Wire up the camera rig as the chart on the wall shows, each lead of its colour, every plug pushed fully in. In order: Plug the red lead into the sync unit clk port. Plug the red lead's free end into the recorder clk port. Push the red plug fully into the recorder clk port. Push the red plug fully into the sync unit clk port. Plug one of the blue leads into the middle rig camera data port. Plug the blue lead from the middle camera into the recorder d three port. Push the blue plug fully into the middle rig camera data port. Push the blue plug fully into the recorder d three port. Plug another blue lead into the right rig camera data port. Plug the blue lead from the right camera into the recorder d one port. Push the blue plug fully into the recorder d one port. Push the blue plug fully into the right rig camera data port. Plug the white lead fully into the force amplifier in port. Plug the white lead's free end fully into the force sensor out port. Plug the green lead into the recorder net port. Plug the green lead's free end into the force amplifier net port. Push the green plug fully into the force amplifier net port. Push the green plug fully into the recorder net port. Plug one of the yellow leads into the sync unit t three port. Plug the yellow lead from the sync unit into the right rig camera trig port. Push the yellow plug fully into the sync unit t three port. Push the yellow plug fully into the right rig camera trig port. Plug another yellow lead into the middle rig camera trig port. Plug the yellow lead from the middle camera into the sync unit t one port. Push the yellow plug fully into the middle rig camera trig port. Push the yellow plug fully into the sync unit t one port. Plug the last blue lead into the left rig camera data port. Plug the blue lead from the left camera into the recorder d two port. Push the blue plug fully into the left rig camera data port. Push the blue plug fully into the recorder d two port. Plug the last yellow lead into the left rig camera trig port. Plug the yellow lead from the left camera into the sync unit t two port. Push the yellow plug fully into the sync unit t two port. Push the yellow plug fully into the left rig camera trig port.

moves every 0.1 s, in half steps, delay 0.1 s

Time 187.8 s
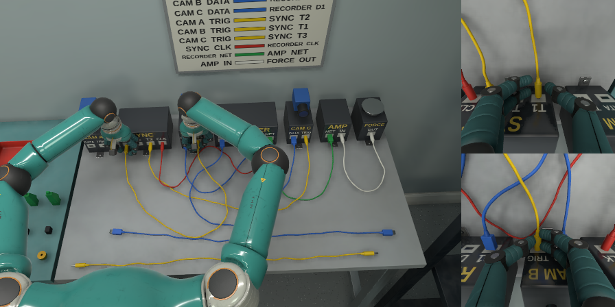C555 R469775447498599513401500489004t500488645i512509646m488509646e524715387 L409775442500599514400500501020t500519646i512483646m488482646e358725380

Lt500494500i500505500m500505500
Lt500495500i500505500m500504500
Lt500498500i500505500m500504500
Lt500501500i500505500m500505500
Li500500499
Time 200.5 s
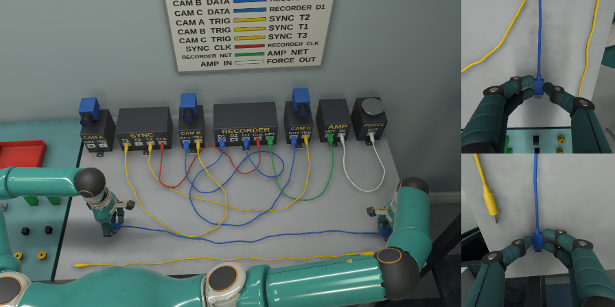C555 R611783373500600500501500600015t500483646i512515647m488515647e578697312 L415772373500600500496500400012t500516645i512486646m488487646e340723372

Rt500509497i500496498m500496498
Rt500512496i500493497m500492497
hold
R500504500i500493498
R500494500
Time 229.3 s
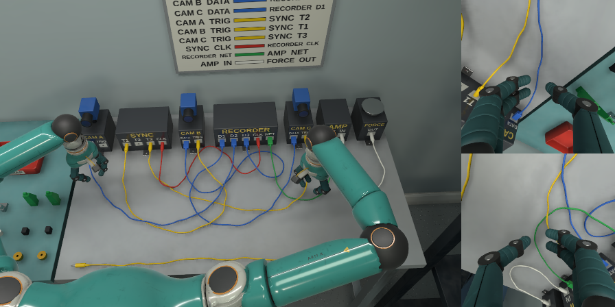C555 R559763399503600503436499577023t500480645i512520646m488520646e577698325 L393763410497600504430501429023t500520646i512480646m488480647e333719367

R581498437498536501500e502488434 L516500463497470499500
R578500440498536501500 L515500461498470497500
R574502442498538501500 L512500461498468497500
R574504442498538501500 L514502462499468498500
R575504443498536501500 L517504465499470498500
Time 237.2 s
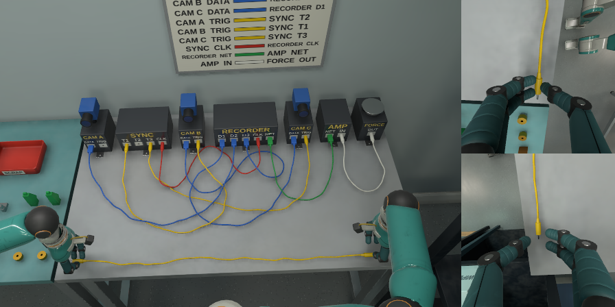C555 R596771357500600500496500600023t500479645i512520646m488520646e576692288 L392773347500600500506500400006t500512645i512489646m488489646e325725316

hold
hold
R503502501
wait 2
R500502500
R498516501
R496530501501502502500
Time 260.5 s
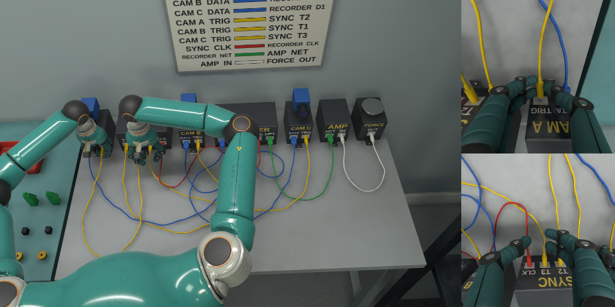C555 R433765426500600500400500495021t500480645i512519647m488518646e506709407 L390776440500599514400500502007t500516646i512491647m488492647e346727372

L497498507t500478489i500516492m500517491
L499496510
L499496513
L500498514m500517492
L499498517
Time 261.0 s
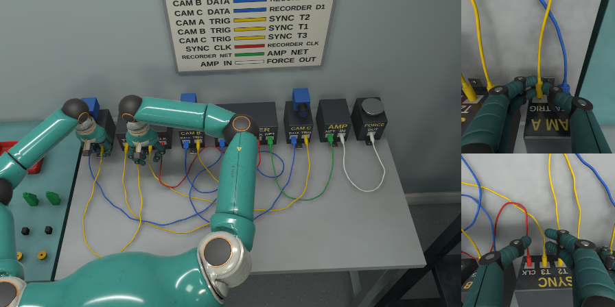C555 R433764426500600500400500495021t500480645i512519647m488518646e506709407 L390775441500599513400500502005t500513645i512492646m488492647e347726373

L499498517
L499496520
L500498519
L500498519
L500498519
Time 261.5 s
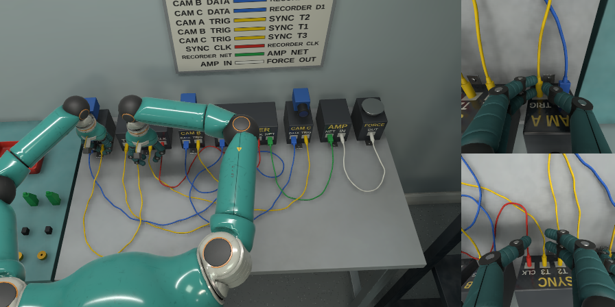C555 R433764425500600500400500495021t500480645i512519647m488518646e506709407 L390775443500599512400500502005t500513645i512492646m488492647e349726374

hold
hold
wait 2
L501498509
L503498501e487490494
L503498498t500486493i500510495m500510494e489496495
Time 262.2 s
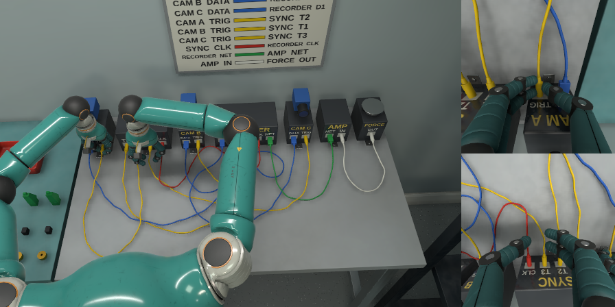C555 R433764426500600500400500495021t500480645i512519647m488518646e506709407 L390775443500599513400500502004t500513645i512492646m488492647e349726374

L502498496t500497498i500499499m500499498e492500496
L503496493t500505501i500491501m500491500
L502490492t500506501i500490501m500490501
L502478489i500491501m500491501
L501466483i500496500m500496500
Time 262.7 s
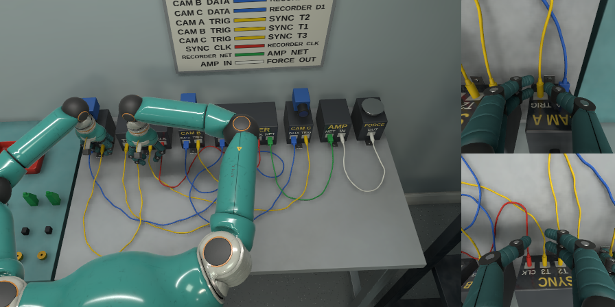C555 R433765426500600500400500495021t500480645i512519647m488518646e506709407 L390774441500599514400500502017t500518646i512484647m488484647e347725373

L502454470
R501498497 L502450456497498499500t500499500
R502492484 L503456436493496500500t500499500
R503482472 L502466420490496499500
R503474460 L501474413488494500500
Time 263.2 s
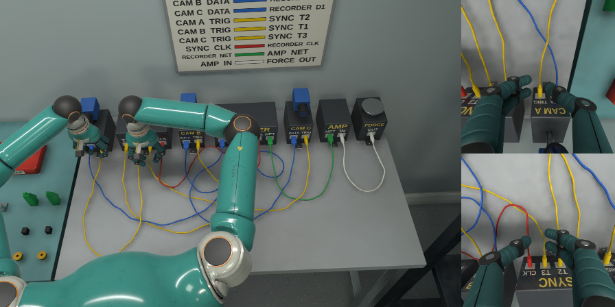C555 R434763424500600500400500495021t500480645i512519647m488518646e506709407 L391762429500599511400500500020t500519646i512482647m488482646e342720370

R501468451e508474495 L500476416488494500500e470474479
R501468451 L501478425488496500500e471462478
R503472453 L502478437490496499500e479468483
R501480461 L503484453490496499500
R501484473 L502490467e489486490
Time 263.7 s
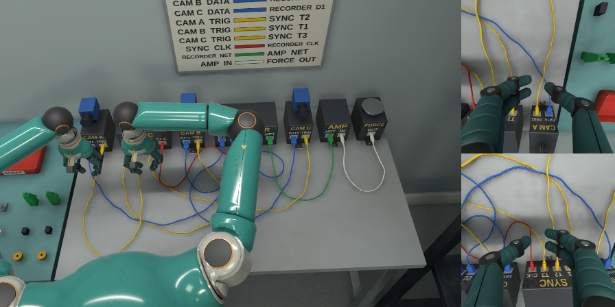C555 R434756411499600500400500495021t500480645i512519647m488518646e509703406 L392755409500600503400500496020t500519646i512482647m488482646e333714364

R501492487 L501496483e493484493
R499496496 L501498494497500499500e499494498
hold
hold
hold
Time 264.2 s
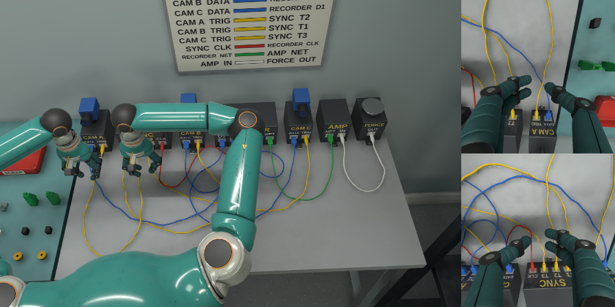C555 R434754409500600500400500495021t500480645i512519647m488518646e509702406 L392755405500600500400500495020t500519646i512482647m488482646e332712363

hold
hold
hold
R499500498
hold
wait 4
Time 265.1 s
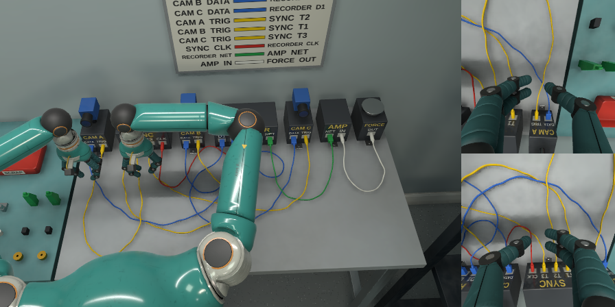C555 R434754408500600500400500495021t500480645i512519647m488518646e509702406 L392755405500600500400500495020t500519646i512482647m488482646e332712363

hold
hold
hold
hold
hold
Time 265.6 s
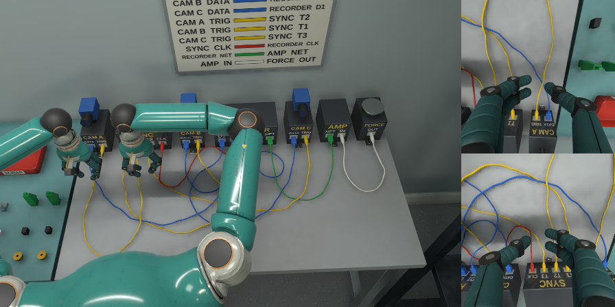C555 R434754408500600500400500495021t500480645i512519647m488518646e509702406 L392755405500600500400500495020t500519646i512482647m488482646e332712363

done
